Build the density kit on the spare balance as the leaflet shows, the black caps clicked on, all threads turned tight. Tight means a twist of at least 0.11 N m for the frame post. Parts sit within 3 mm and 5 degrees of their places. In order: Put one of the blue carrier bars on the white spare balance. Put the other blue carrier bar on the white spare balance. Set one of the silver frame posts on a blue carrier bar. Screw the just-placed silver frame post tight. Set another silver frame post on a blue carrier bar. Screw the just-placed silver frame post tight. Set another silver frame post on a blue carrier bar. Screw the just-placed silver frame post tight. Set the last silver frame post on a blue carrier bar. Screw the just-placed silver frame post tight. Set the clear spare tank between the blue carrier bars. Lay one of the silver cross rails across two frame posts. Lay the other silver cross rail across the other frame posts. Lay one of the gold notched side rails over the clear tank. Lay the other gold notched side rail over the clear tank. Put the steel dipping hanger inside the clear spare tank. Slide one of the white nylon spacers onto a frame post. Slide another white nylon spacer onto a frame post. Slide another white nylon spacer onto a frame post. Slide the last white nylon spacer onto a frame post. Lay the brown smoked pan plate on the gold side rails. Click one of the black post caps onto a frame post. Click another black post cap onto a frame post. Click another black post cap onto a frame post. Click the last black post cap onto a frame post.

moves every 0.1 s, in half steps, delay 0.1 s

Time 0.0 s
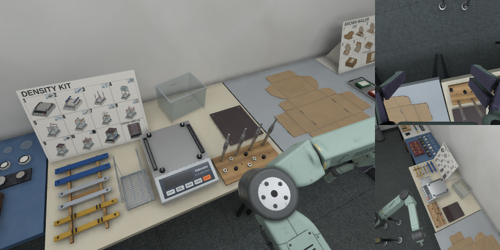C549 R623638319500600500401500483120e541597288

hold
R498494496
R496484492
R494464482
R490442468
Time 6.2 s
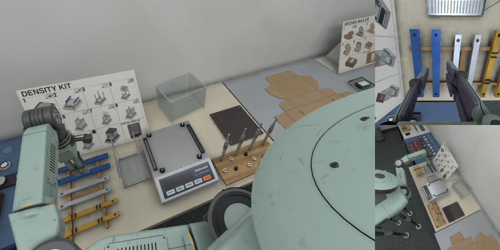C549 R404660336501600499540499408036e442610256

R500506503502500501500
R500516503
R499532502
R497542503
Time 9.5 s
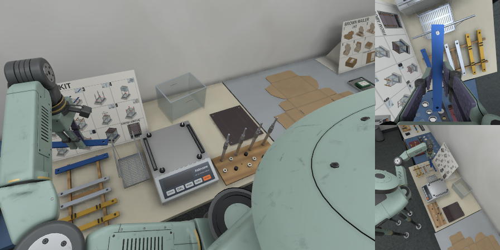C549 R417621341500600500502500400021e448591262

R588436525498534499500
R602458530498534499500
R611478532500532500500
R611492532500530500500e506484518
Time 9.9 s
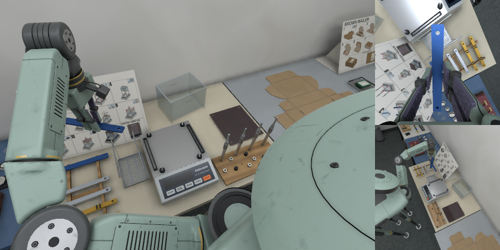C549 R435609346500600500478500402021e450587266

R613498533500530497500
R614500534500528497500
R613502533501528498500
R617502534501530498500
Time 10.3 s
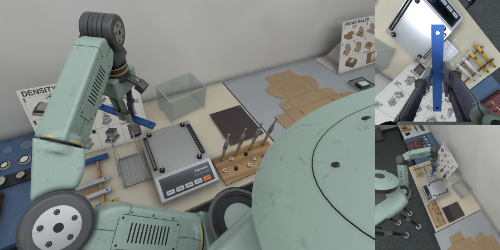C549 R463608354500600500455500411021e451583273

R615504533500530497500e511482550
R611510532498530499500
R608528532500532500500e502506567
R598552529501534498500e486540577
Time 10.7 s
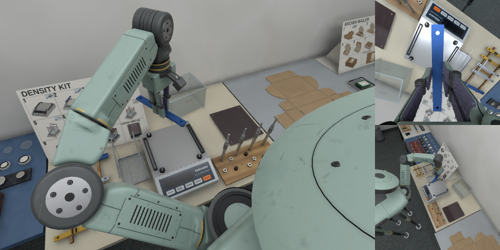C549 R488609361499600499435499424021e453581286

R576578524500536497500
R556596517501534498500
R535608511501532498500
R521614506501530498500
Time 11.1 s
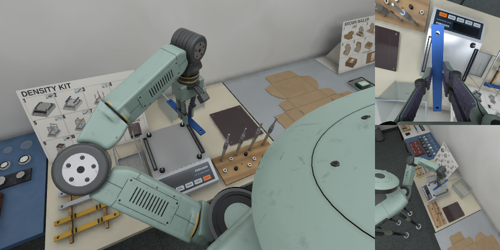C549 R503627365499600500417499444021e449592298

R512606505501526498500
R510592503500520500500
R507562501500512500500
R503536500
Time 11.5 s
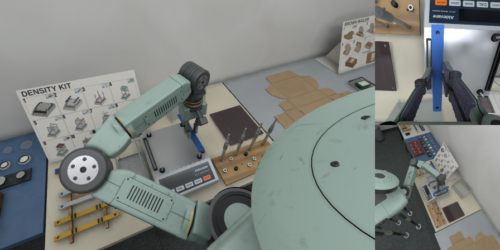C549 R506647366500600500409500458021e446602301

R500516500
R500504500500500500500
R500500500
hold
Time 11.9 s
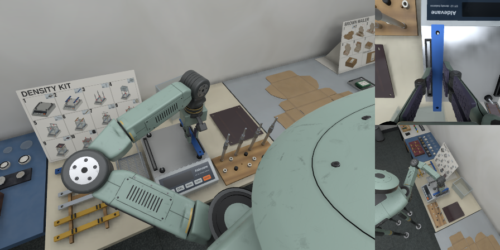C549 R506653366500600500408500461021e445604301

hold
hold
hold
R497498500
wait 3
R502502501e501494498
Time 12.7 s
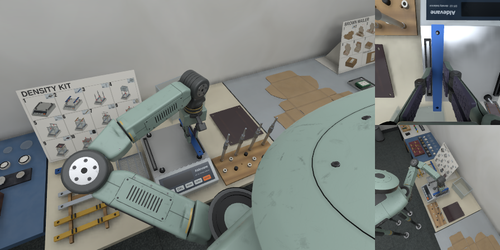C549 R506652366500600500408500461021e445605301

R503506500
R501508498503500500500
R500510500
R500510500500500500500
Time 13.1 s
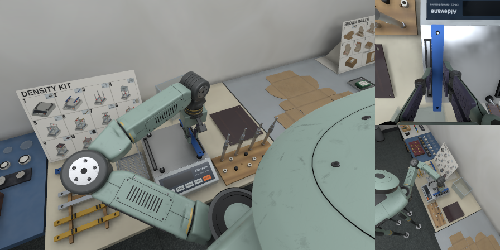C549 R506654366500600501408500461021e445604301

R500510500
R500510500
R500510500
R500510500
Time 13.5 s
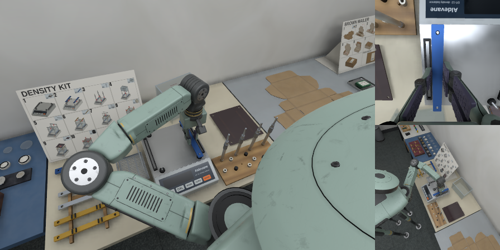C549 R506656366500600501408500461021e445606301

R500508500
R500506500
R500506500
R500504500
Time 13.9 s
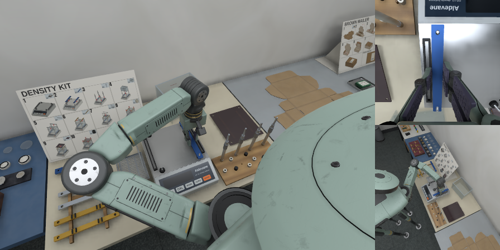C549 R506658366500600501408500461021e444606301

hold
hold
R500500500
hold
hold
hold
R500500500500500500516
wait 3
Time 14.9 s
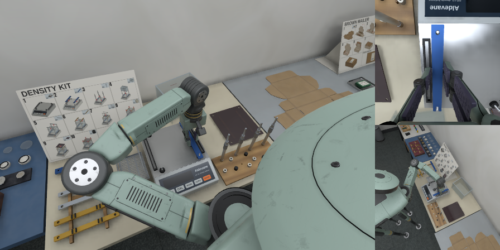C549 R506658366500600500408500461027e444606301

hold
hold
R500496500500498500500
R500486500500496500500
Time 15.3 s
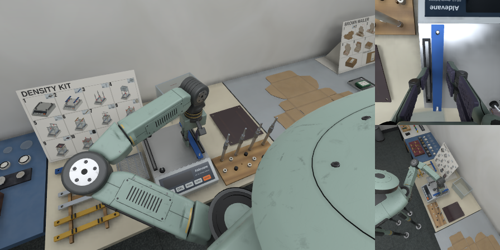C549 R506658366500600500408500460037e444606301

R494466501500490500500
R486438499500482500500
R473416496500474500500
R459402493498470499500
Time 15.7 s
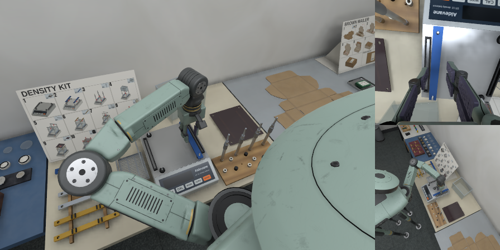C549 R504648366500600501413500451037e445602299

R448394491498468499500
R442394491499466502500
R436400489499464502500
R425408488500462500500e516456459
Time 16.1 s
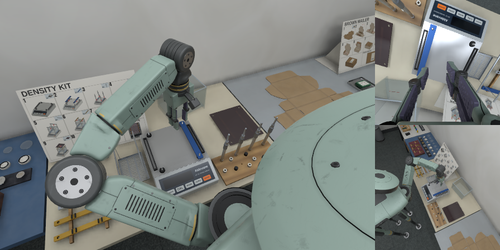C549 R491622364500600500430500428037e448590289

R413424486500462500500
R399442484499462502500
R387464483499462502500
R382486483499464502500
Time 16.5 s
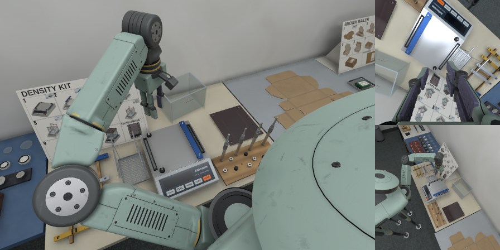C549 R469609360501600500454500411037e450586281

R380504482499466502500
R379520481500464503500e494512467
R384536480502464501500e491516470
R393552482500464500500
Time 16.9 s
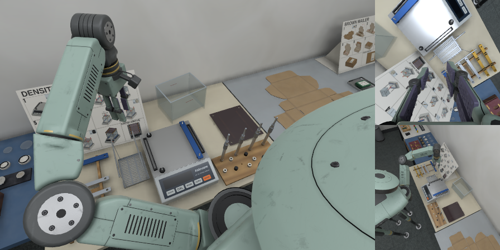C549 R444612356501600500479500402037e448589274

R401566486499464502500
R408580486500466503500
R413588486500466503500
R418588487499466502500
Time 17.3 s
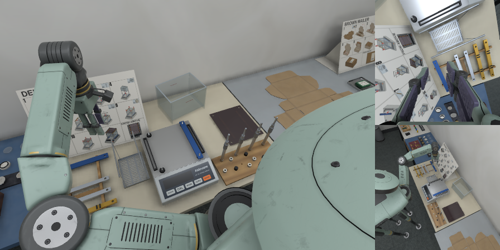C549 R425626353501600500502500400037e445594271

R418592487499466502500
R419592488502466501500
R425590490502470501500
R437584492500474503500
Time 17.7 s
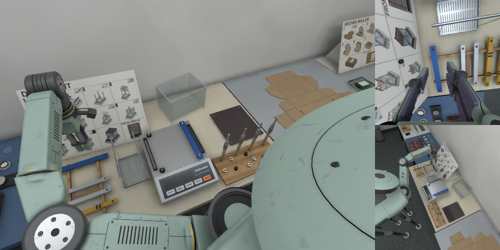C549 R407645350501600500528500404037e442604269

R454574493500480503500
R475552495
R490534500500496500500
hold
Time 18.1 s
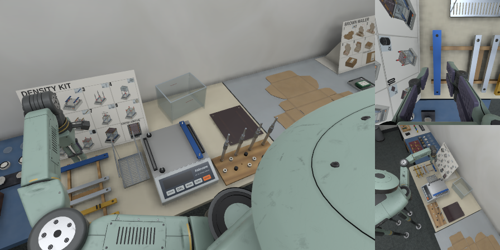C549 R399659349501600500539500408037e440611269

R499504502
R500500500
hold
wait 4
R503508500
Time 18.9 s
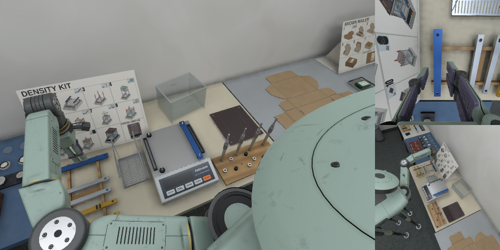C549 R399660349500600500540500408037e440612270

R503520500
R500534500
R500544500
R500542500500500503500
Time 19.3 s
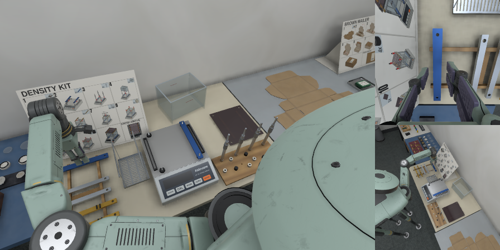C549 R399667349501600500540500408037e439615269

R500532500
R501524498
R500516500
R500508500
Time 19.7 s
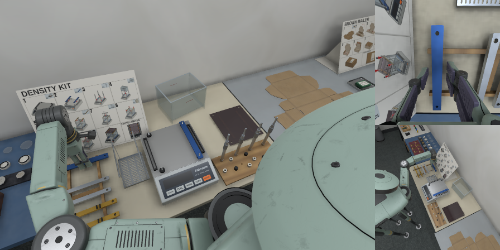C549 R399672349499600500540500408037e439618268

hold
hold
R500500500500500500463
hold
hold
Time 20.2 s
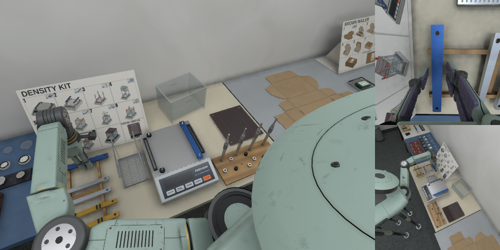C549 R399673349499600500540500408032e439618268

hold
hold
hold
hold
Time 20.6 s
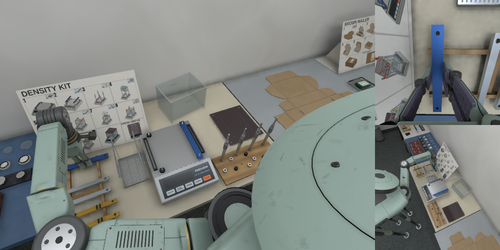C549 R399673349499600500540500408021e439618268

hold
hold
hold
R500488500
R500470500
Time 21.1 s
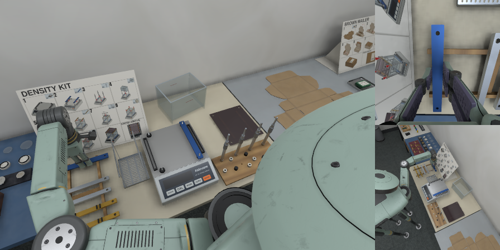C549 R399673349499600500540500408021e439618268

R503444500500506500500
R507422501500512500500
R513402500498520499500
R519388502498528499500
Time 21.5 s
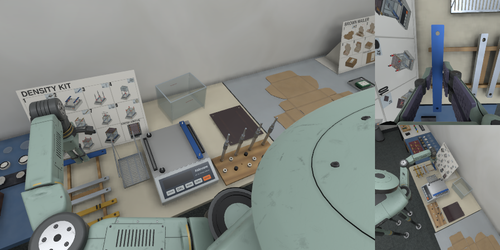C549 R400659349499600500534500406021e440610269

R522384502500532500500
R523386501500534500500
R526386500500536500500
R533388501498536499500
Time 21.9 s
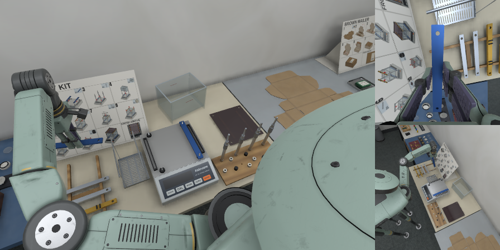C549 R404637349499600500513500401021e443601271

R548398501498538499500
R566414502500540500500
R586434503500540500500
R603456504498540499500
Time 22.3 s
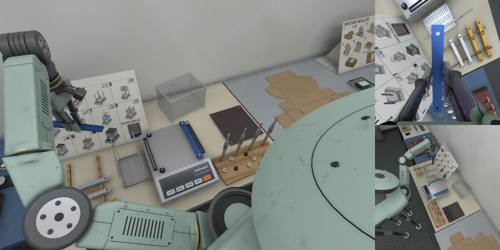C549 R417612349499600500480500402021e448589273

R611478503498538499500
R616494504500536497500
R617504503500534497500
R614512503500534497500
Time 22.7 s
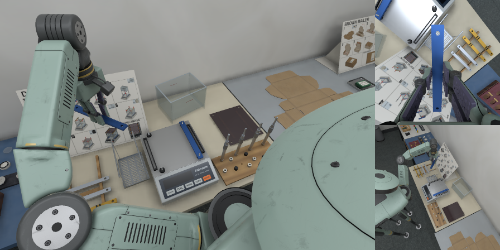C549 R442608350499600500452500412021e448588270

R608532504500538497500e493512499
R598554503500542497500e487524503
R573580503500540497500e479544503
R551600503500540497500e477552499
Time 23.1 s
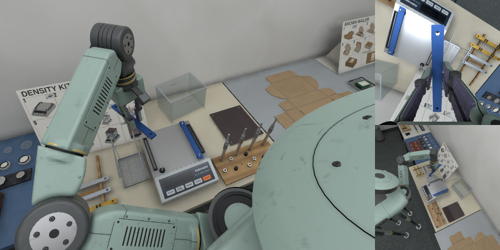C549 R464616351499600500429499430021e446593270

R532612503500538497500e486538486
R517614501501534498500e486542483
R511604499501530498500e482552490
R508590499501524498500
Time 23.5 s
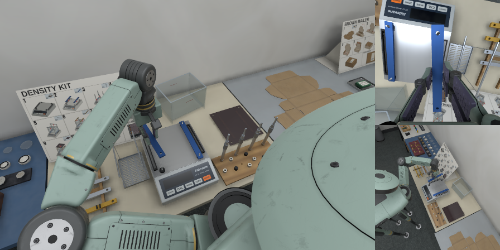C549 R470637351500600500414499449021e443600268

R504562501500514500500
R502536501
R502516501
hold
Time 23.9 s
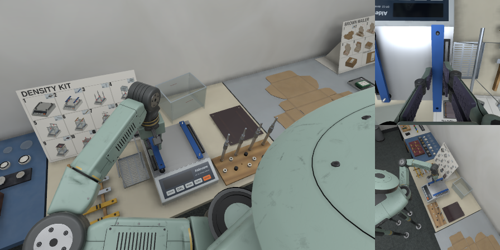C549 R471653351500600500408500460021e441608268

hold
R500500500
R500504497500502500500
R500508497
R500508497503500500500
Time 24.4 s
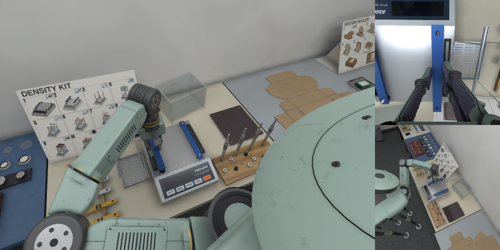C549 R471653351500600500408500461021e441609268

R498510499
R500510500
R500510500
R500510500
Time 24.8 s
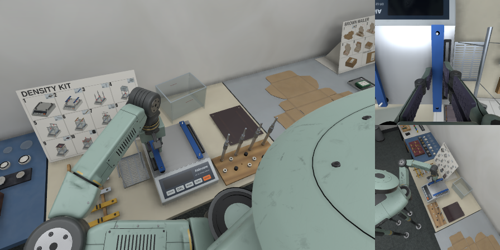C549 R471656351500600501408500461021e440610267

R500510500
R500510500
R500508500
R500506500
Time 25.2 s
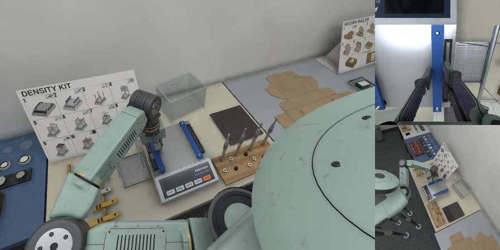C549 R471658351500600501408501461021e440612267

R500504500
hold
hold
R500504500500500500516
hold
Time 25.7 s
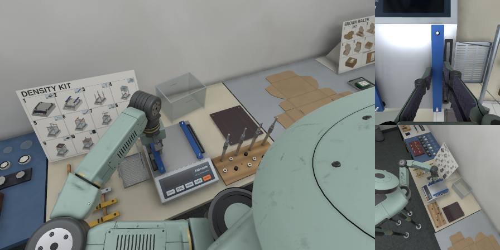C549 R471658351500600501408500461021e440612267

hold
hold
hold
hold
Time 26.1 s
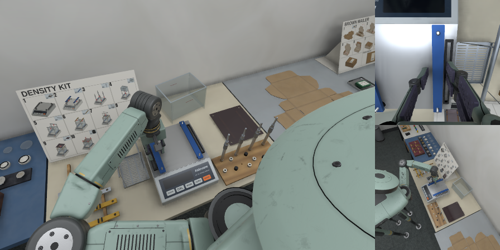C549 R472659351500600501408500461037e440612267

R498494499500496500500
R498484499500488500500
R506470499500476500497
R520458501498462499500
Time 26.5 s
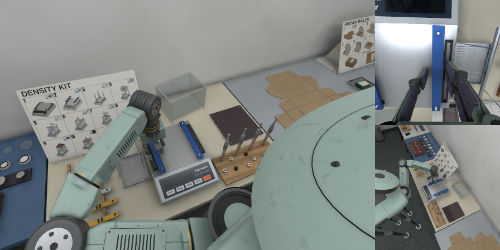C549 R471657351500600501410500457037e440611267

R544450503498448499500
R573450503500434500500e523426522
R591454502500426500500e527424530
R601456503498424499500e515460551
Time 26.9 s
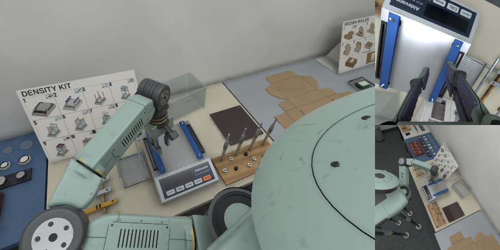C549 R481647351500600500433500426034e444599270

R604454503498422499500e509480567
R604454503500420500500e513478573
R606454504501420498500e518476579
R606454504500420497500e520486589
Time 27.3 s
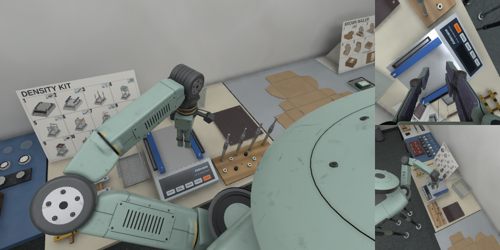C549 R506636352499600500492500400034e448589287

R603454504500420497500e525492598
R603456504500422500500e533492602
R591466502500432500500e537492590
R571482501500444497500e533498571
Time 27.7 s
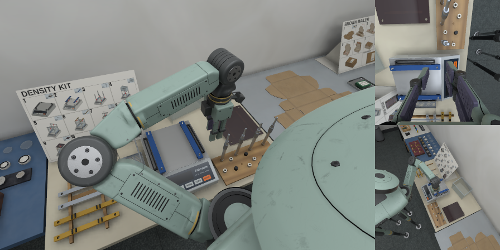C549 R528626352499600500548501412034e456586308

R548496501500460497500e520502548
R526512500500478500500e509502523
R510516500500492500500
hold
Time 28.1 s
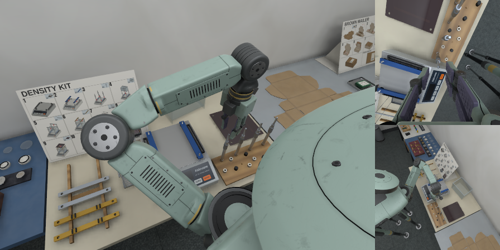C549 R538626353499600500569501427034e459586314

hold
R500500500
hold
R500504500
R500514500
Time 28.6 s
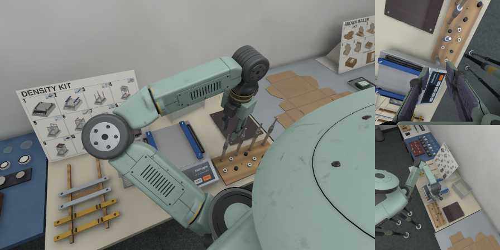C549 R538627353500600500569500427034e459586314

R500530500
R500548500501498498500
R500562500
R500570500
